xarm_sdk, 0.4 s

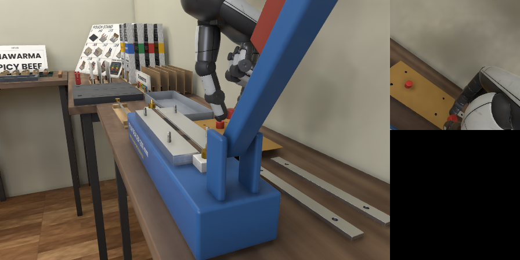R 646 -97 91, -1 0 -100, 100 -2 -1, 1, tips 22 51 176, 22 83 178, 10 64 89, -14 61 79, -31 59 72. Base. Camera 411 -507 205, 37 88 -31, 92 -39 0
arm.set_servo_cartesian([645.9, -97.3, 90.8, -179.4, 0.2, 89.0])
arm.set_gripper_position(8)
arm.move_thumb(22.1, 50.9, 176.3)
arm.move_index(22.4, 82.7, 177.6)
arm.move_middle(9.6, 64.3, 88.9)
arm.move_ring(-14.2, 61.1, 79.3)
arm.move_little(-31.1, 59.2, 72.2)
base.move(0.0, 0.0, 0.0)

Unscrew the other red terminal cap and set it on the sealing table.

arm.set_servo_cartesian([682.4, -52.2, 55.3, -179.9, 0.0, 89.1])
arm.set_gripper_position(0)
arm.move_thumb(24.1, 67.7, 171.2)
arm.move_index(24.5, 67.3, 172.0)
arm.move_middle(9.5, 63.7, 89.2)
arm.move_ring(-14.7, 60.9, 79.1)
arm.move_little(-30.2, 58.7, 72.8)
base.move(-0.1, 0.1, 0.0)
